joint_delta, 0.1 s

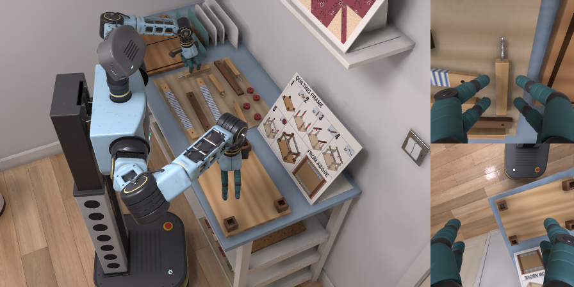R joints -12 125 35 122 129 -87 -45, 360 -250 1138, 0 0 -100, 0 100 0, 112, tips 19 -66 131, 19 66 131, -19 66 131, -19 -66 131. L joints 99 113 -112 104 -99 69 104, 307 578 880, 13 5 -99, -36 93 0, 35, tips 19 26 131, 19 -25 131, -19 -25 131, -19 25 131. Torso joints 707. Base. Camera 216 -1053 2259, 8 64 -76, 99 -11 1

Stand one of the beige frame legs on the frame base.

R501501501498502497499500 L499483447481491445507491t500498500i500501500m500501500r500498500 T498 B500500500
